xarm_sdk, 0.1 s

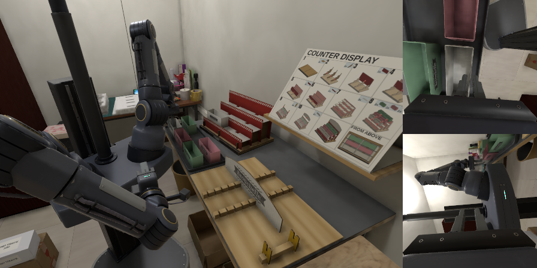R 278 2 191, -89 45 0, 0 0 -100, 22. L -126 437 61, 0 0 -100, -45 -89 0, 13. Base. Camera 759 -250 585, -60 64 -47, 74 67 -4
right.set_servo_cartesian([277.7, 1.8, 190.6, -89.9, 0.1, 63.0])
right.set_gripper_position(172)
left.set_servo_cartesian([-125.6, 437.2, 61.3, -179.9, -0.1, -26.6])
left.set_gripper_position(99)
base.move(0.0, 0.0, 0.0)

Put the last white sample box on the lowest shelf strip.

right.set_servo_cartesian([277.5, 1.9, 190.6, -89.9, 0.1, 63.0])
left.set_servo_cartesian([-125.6, 437.2, 61.4, -179.9, 0.0, -26.5])
left.set_gripper_position(0)
base.move(0.0, 0.1, 0.0)
